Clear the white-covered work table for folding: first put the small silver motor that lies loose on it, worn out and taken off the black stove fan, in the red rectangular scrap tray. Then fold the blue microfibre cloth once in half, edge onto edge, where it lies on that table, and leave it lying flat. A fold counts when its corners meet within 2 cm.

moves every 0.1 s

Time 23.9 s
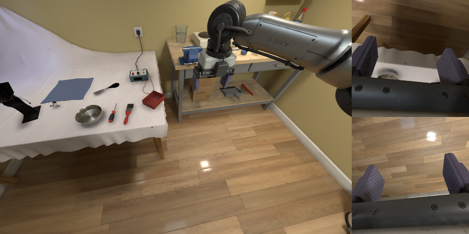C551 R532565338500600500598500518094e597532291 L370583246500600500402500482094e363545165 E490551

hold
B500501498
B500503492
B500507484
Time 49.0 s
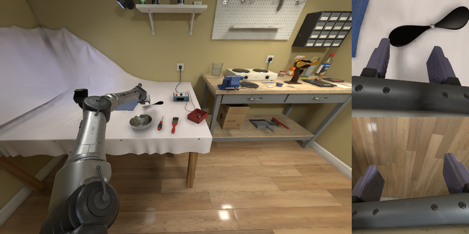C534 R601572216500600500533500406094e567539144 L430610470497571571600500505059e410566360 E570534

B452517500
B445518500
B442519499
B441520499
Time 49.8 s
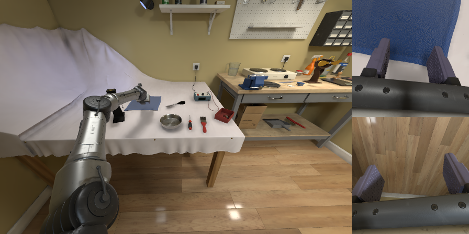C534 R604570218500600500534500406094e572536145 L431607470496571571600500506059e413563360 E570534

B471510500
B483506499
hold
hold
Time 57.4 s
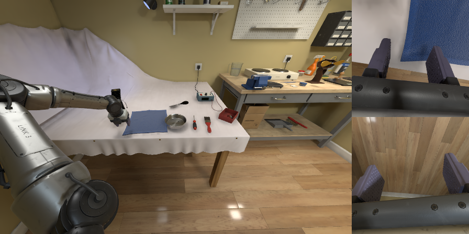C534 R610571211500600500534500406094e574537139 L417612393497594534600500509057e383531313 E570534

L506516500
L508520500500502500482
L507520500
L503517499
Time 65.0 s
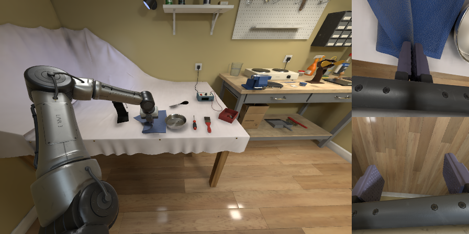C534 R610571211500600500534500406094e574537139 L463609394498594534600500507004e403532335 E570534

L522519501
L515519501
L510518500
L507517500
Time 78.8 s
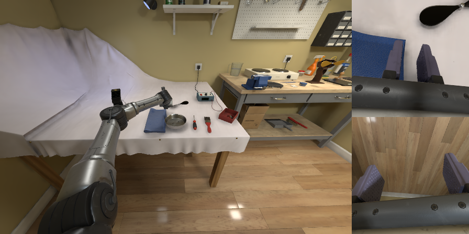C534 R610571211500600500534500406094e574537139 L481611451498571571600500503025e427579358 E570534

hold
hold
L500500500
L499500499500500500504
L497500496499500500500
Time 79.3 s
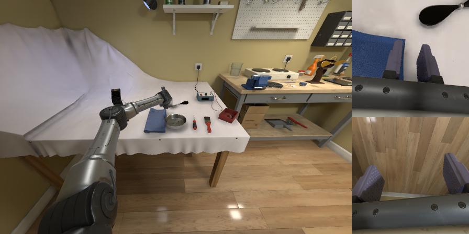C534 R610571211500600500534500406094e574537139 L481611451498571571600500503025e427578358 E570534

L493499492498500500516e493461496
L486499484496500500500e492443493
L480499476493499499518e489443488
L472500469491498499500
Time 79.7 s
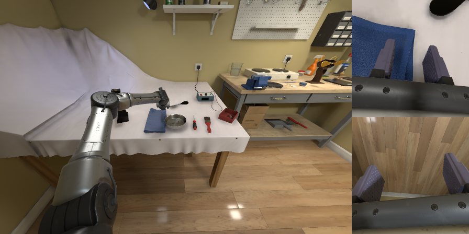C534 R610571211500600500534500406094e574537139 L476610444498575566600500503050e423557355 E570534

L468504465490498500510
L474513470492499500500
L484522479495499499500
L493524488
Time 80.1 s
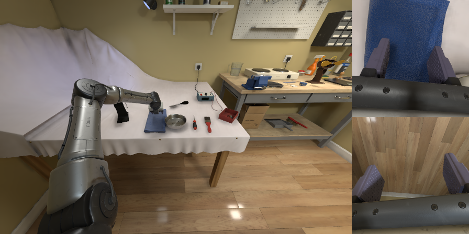C534 R610571211500600500534500406094e574537139 L465616432497581558600500505060e417545349 E570534

L498519495
L498513500
L496508504
L494504511501500501500
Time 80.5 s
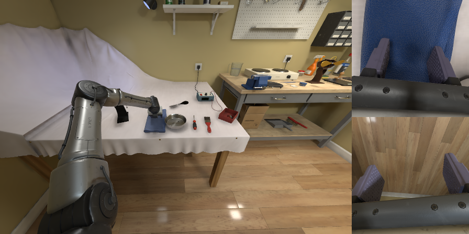C534 R610570211500600500534500406094e574537139 L463622432497582558600500506060e417547350 E570534

L491501517503501501500
L488500521506501500500
L487500523507500500500
L487500524507500500500
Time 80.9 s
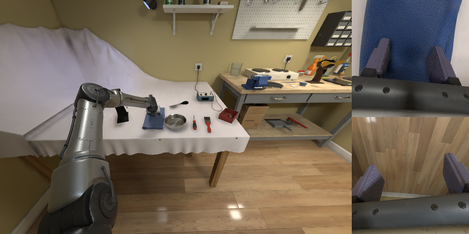C534 R610571211500600500534500406094e574537139 L458622440497577563600500505060e417550351 E570534

L488500525507501501500
L488500525507501501500
L489500525508500500500
L491500526507500500500
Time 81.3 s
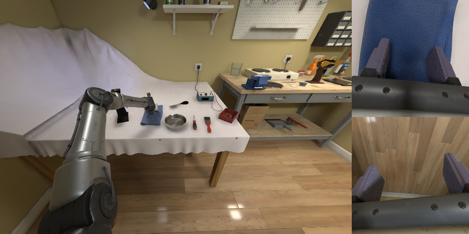C534 R610571211500600500534500406094e574537139 L453621451497570571600500504060e418556353 E570534

L493499527507500500500
L494499527507500501500
L495500527506501501500
L495500528506501500500
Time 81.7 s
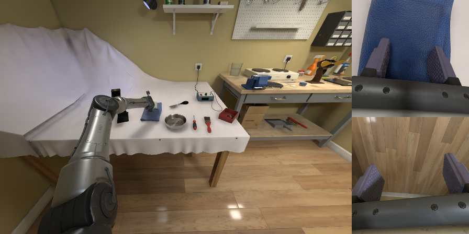C534 R610571211500600500534500406094e574537139 L451621463497563577600500503060e421566356 E570534

L495499527507500500500
L496499527507500500500
L496499527506500500500
L495500522505500500500
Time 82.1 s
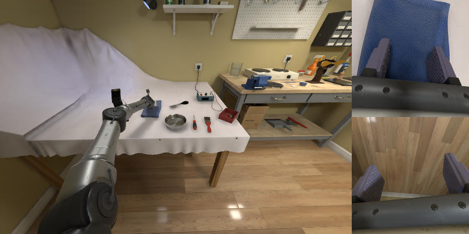C534 R610571211500600500534500406094e574537139 L448620475498556583600500503060e429583358 E570534

L497501515504500500500
L499501507
L500501502
hold
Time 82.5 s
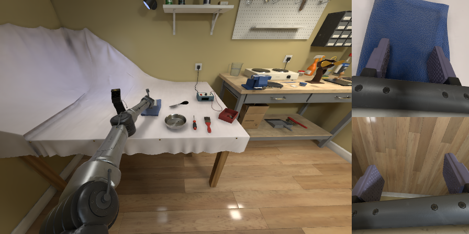C534 R610571215500600500534500406094e574538142 L447622482498553585600500503060e435589363 E570534

hold
L500496500
L500490499
L501481497
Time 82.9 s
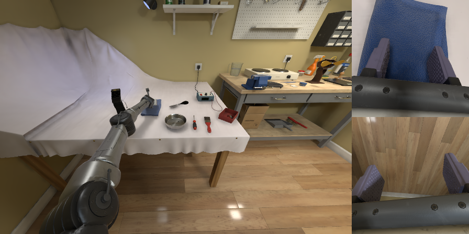C534 R610570211500600500534500406094e574537139 L448619479498553585600500503060e434587359 E570534

L500474495
L499469489499500500500
L499468482497500500508
L500471471494499500500
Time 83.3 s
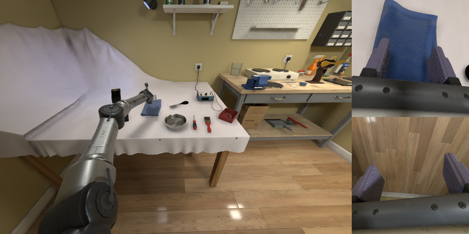C534 R610570211500600500534500406094e574537139 L448606474497554584600500503060e424573357 E570534

L499477461491498499515
L496481455489498499500e475445478
L495482453489498499519
L495482453489498499500
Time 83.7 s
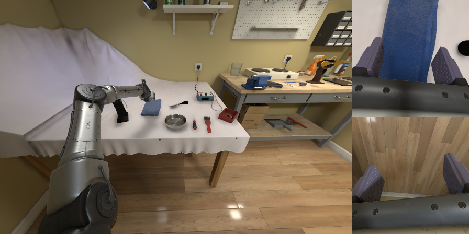C534 R610571215500600500534500406094e574538142 L446597459495565576600500506081e414548352 E570534

L496481453489498499507
L497480454489498499500
L497481455489498499505
L497483460490498499500
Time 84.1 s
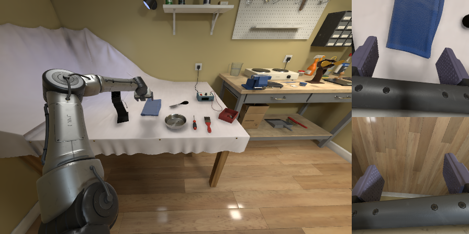C534 R610570211500600500534500406094e574537139 L445588435494576564600500510093e406533338 E570534

L498486468492498499500
L499490478494499499500
L500494487
L500497494
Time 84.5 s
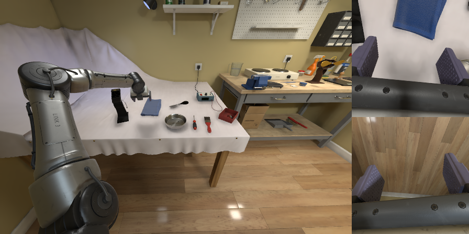C534 R610570211500600500534500406094e574537139 L444584425493581558599500511093e402528332 E570534

L500499498499500500500
hold
hold
hold
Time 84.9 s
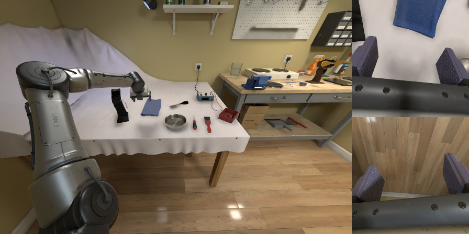C534 R610570211500600500534500406094e574537139 L444584424493582557599500511093e402528332 E570534

hold
hold
hold
hold
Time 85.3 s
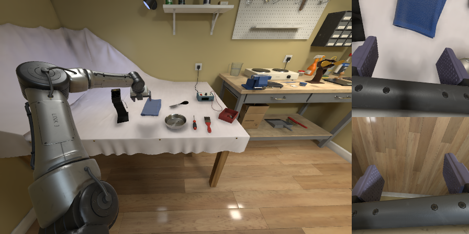C534 R610570211500600500534500406094e574537139 L444584424493582557599500511093e402528332 E570534

hold
hold
hold
hold
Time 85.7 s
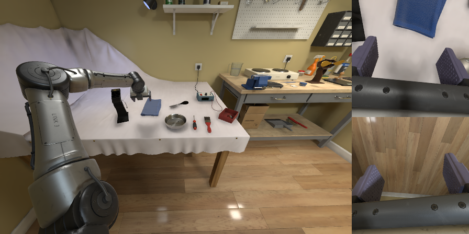C534 R610570211500600500534500406094e574537139 L444584424493582557599500511093e402528332 E570534

done
